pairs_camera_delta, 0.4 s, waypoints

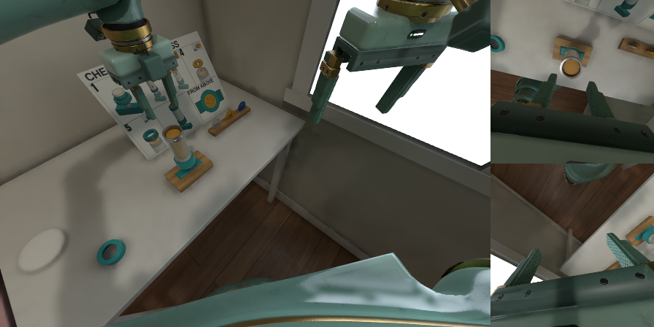R 167 -86 277, 0 59 81, -98 16 -12, 110. L -186 -127 395, 0 60 80, 63 -62 46, 51. Base. Camera 510, 0 -59 -81

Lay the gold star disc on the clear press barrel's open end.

R: position x=+0 y=+0 z=+1 | L: position x=+0 y=-5 z=-8 rotation rx=+0.2 ry=+0.3 rz=-0.2 | base forward=+0 left=+0 turn_left=-0.1
